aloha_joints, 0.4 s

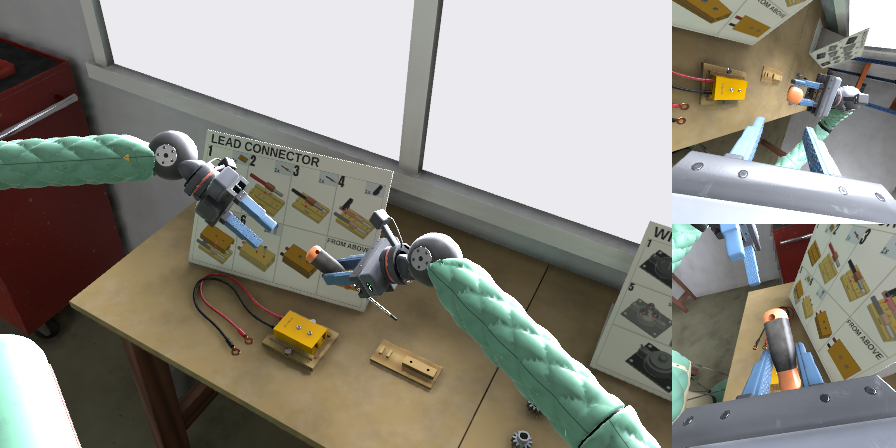R joints -40 103 56 126 140 -47 139, 607 -264 1050, 23 82 -53, 96 -27 0, 32. L joints 112 35 -92 111 -34 45 48, 613 -125 1113, -21 -82 -53, -14 -51 85, 54. Torso joints 455. Base. Camera -182 -423 1858, 74 15 -65, 21 -98 1
[1.963, 0.614, -1.599, 1.941, -0.599, 0.778, 0.833, 0.49, -0.706, 1.791, 0.971, 2.194, 2.444, -0.812, 2.428, 0.29, 0.455, 0.000, 0.000, 0.000]

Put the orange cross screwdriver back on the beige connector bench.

[1.945, 0.694, -1.586, 1.944, -0.577, 0.849, 0.783, 0.49, -0.704, 1.755, 0.945, 2.047, 2.358, -1.017, 2.384, 0.20, 0.456, 0.000, 0.000, 0.000]
